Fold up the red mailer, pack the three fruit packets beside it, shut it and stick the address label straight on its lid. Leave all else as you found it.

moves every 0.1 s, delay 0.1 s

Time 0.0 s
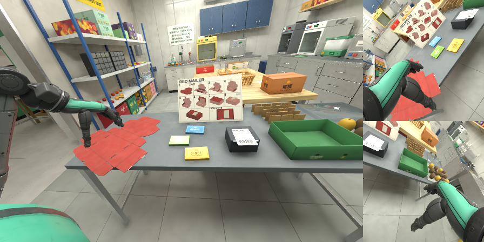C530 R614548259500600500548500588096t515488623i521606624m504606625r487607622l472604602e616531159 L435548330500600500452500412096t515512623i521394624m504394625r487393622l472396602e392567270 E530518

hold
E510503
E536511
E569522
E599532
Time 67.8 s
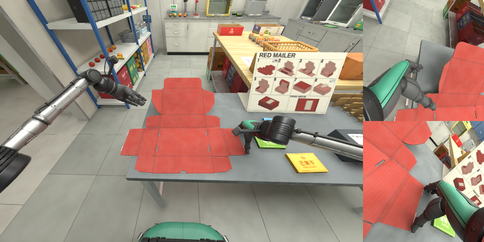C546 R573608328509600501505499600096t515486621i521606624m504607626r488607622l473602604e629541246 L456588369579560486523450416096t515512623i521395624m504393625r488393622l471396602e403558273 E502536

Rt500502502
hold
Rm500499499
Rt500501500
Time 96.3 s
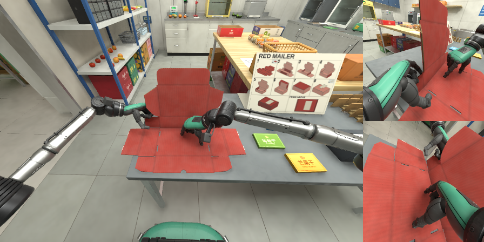C546 R515608330500600501415499553061t513494625i514596626m506545563r490542556l478541551e608549275 L472597345566569469443518420041t515492617i515414618m506457574r490461562l478461560e403572262 E502536

Rt502516502i502488502 L508510496499504498500r500499509
Rt502513502i502490502 L508510496499504498500r500498509
Rt502512502i502491502 L508511495500505499500r500497509
Ri502492501 L508511496501505499500
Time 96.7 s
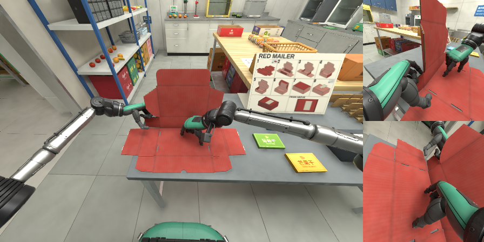C546 R515608330499600501415499553061t513494625i514596626m506545563r490543556l478542551e608549275 L472597345565570470441521422041t515492617i515414618m506457574r490462564l479461560e403573262 E502536

L508511496501506499500r499496509
Rt502513502i502491501 L502501503498499500500r499496509
hold
Ri501490502 Lr499497506
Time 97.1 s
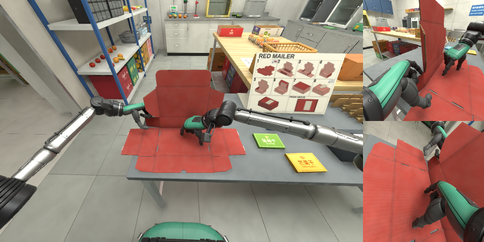C546 R515608330499600501415499553061t514494624i514596626m506545563r490543556l478542551e608549275 L471597344564571470438524426041t515492617i515415618m506457574r490460567l479461560e403573262 E502536

Lr500500503
Lr500500502
Rt501509501i501493501 L502505500r500501501
Rt501506501i501496501 L501504500500502500500r500501500
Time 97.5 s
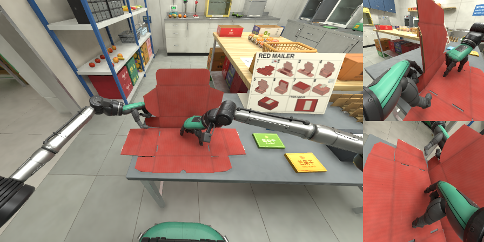C546 R514608330500600501415499553061t514495625i514597626m506545563r490543556l478542551e608549275 L471597345564571471440523423041t515492617i515415618m506457574r490458572l479461560e403573262 E502536

Rt501505501i501497501m500500502r500499501l501500501 L501501499502504500500r500501500
Rt501504501i501498500m500499503r500499502l501499502 L500499499504506500500i500501500r500501499
Rt501503501i501500500m500499504r500499503l501499503 L500499500508510500500
Ri501499500m500499504r500499503l500499503 L500500502511512500500r500501497
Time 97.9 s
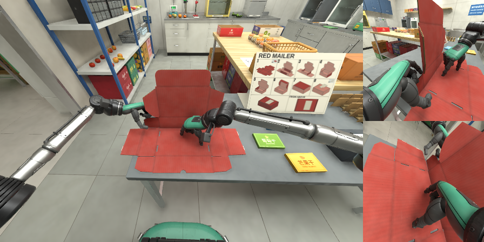C546 R514608329499600501415499553061t514494624i514597626m506544564r490542557l479541552e607549275 L471596344563572470436525427041t515492617i515415618m506457574r490460571l479461560e403573262 E502536

Ri501500500r500499503 L501501503512513500500r500501497
Rt501502500m500500503r500499503l500499502 L502502503512514500500r500500498
Ri501501500l501499502 L502503504512514500500i500499500r500500498
Rt501501500m500500502r500500502 L502504504512514500500
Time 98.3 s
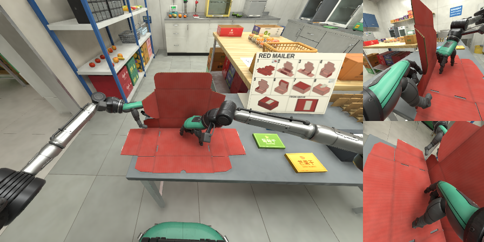C546 R514608329499600501415499553061t514494624i514597626m506543569r490541561l478540555e608549275 L471596344557577472424536446040t515492617i515417618m506457574r490461568l479461560e407573266 E502536

Rm500500502l500500502 L502504505513514500500i500498500r500500498
Ri501502500r500500502 L502504505512513500500
Rm500500502 L502504506512513500500i501499500
L501504507511512501500i501499500
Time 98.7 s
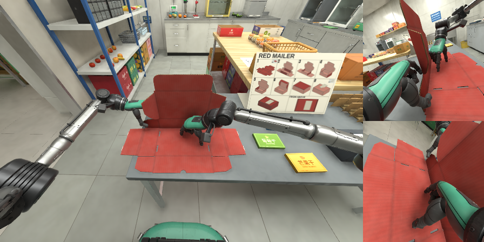C546 R514608329499600501415499553061t514494624i514597626m506543571r490541563l478539557e608549275 L472597345552582476416545470041t515492617i514415618m506457574r490460567l479461560e412572272 E502536

L501504507510511501500
Rt501505501i501498500 L501505506509510501500
Rt501507502i501495501m500500497r500500498l501500498 L501505506508509500500
Rr500500497 L501504505507508500500
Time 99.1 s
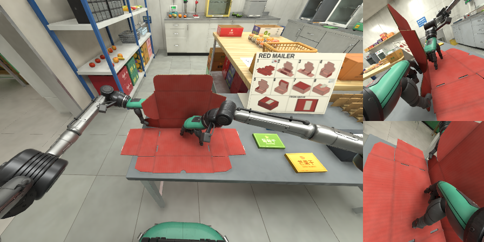C546 R514608329500600501415499553061t514494624i514597626m506543572r490541564l478539558e607549275 L472598348548586481412547492042t515492617i515414618m506457574r490460566l479461560e417570277 E502536

Rt501505502i501497501m500500497l501501498 L502503504505506501500
Rt501504501i501498501m500500497r499501498l500501498 L502503504504504501500i501501501
Rt501506501i501496501 L501502503502503500500
Rt501511501i501491501m500501498r500501498l500500498 L501502502
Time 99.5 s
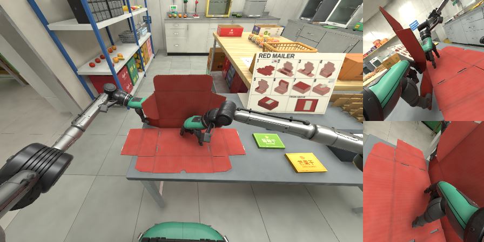C546 R514608329499600501415499553060t514495625i514597626m506544569r490541561l479540555e608549275 L472599349546587485412547504042t515492617i515414618m506457574r490460566l479461560e419568280 E502536

Rt501519502i501484502m500501498r500501498
R504520498t502524502i502481502m500501498r500501497l500501498 Li500501500
Rt502522503i502484502m500500497l500501498
Rt502521502i502486501r500501498 Lt499500500i500501500
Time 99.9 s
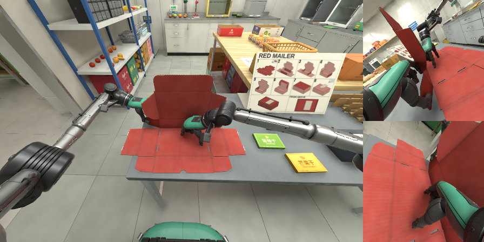C546 R514608330499600501415499553061t514493624i514593627m506545566r490542559l479541553e607549275 L472599349546587485412547505042t515492617i515414619m506457574r490460566l479461560e420568280 E502536

Rt501519502i501488501m500500498r500501498
Rl500500499 L501502502501501500500i500501500
Ri501489501 L501502503502502500500
R505521498t501517503i501490501 L501501503502503500500i501502500
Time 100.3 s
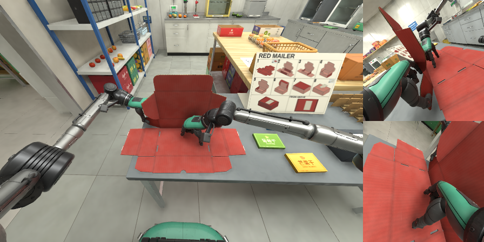C546 R514608330499600501415499553060t514493624i514593627m506545563r490543556l478541551e607549275 L472599349546588485412547505042t515492617i515414618m506457574r490460566l479461560e420568280 E502536

Ri502491501 L501501503502503500500
Rt501516503i501492501
Rt501518502i501490501
Rt501521502i501487501
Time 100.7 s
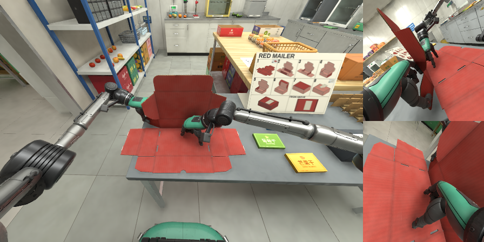C546 R514608330499600501415499553060t514493624i514593627m506545563r490543556l478541551e607549275 L472599349546588486412547510041t515492617i515415618m506457574r490460566l479461560e421567281 E502536

Rt502522502i502485501 Lt499499500
Ri502486501 Li500500499
Rt502521502i502487501
Rt501520502i501488501 L501503503
Rt501519502i501489501
Rt501518503i501490501 L501503503t499500500i501500501
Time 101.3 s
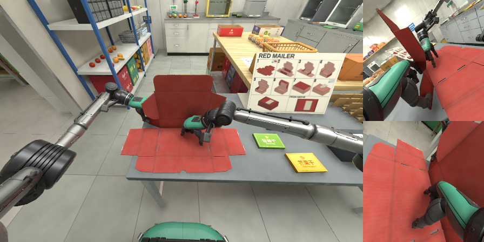C546 R514608330499600501415499553060t514493624i514593627m506545563r490543556l478541551e607549275 L472599350546588486412547510041t515491617i515415617m506457574r490460566l479461560e421567281 E502536

Rt501517503i501491501
Rt501516503i501492501
Rt501517502i501490501
Rt501520502i501487501 L501502502501501500500
Rt502522502i502486501 L501502504503503500500
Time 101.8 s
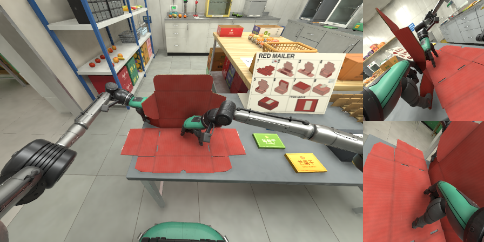C546 R514608330499600501415499553060t514493624i514593627m506545563r490543556l478541551e607549275 L472599350546588486412547510041t515491617i515415618m506457574r490460566l479461560e421567281 E502536

L501502505504505501500
Rt502520502i502487501 L501501505504505501500i500499500
Ri501488501 L501501505502502500500t499501500
Rt501519502i501489501 L501502507497497500500
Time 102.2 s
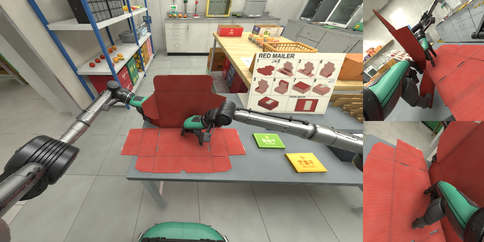C546 R514608330499600501415499553060t514493624i514593627m506545563r490543556l478541551e607549275 L472599351544589488413546517041t515491617i515415618m506457574r490460566l479461560e423565283 E502536

Rt501518503i501490501 L501501508494494500500t498501500
Rt501516503i501491501 L500501508493492501500
Ri501492501 L500501508493491501500i499500500
Ri501491501 L500502507493490501500
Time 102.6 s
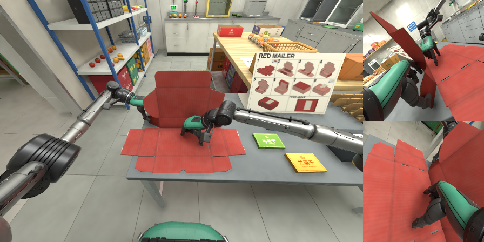C546 R514608330499600501415499553060t514493624i514593627m506545563r490543556l478541551e607549275 L473599353545588485412546505042t515493617i515414618m506457574r490460566l479461560e424565284 E502536

Rt501520502i501488501 L501502506495492501500i500501500
Rt502522502i502486501 L500502505497495501500
Ri502485501
Ri502485501 Lt499499500
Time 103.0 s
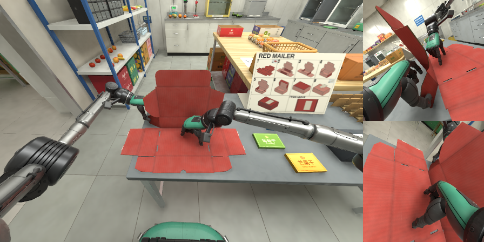C546 R514608330499600501415499553060t514494624i514593627m506545563r490543556l478541551e607549275 L473599355546587484411545493042t515493617i515415618m506457574r490460566l479461560e423566283 E502536

Rt501521502i501486501
Rt501520502i501487501 Lt499499499
Rt501519502i501489501
Rt501518502 L499499501501498501500
Ri501490501 L496495499502494501500e480505486
Rt501516503i501491501 L488487497503491501500
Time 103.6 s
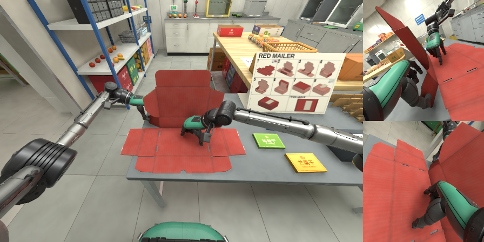C546 R514608330499600501415499553060t514493624i514593627m506545563r490543556l478541551e607549275 L472599354546588485411545492041t515492617i515415618m506457574r490460566l479461560e422567282 E502536

Ri501492501 L480479496503489501500t500500501
Rt501515503i501493501 L471473493504487501500
Rt501517502i501491501 L464472489506486501500
Rt502520502i502487501 L471479489505489501500t501500500
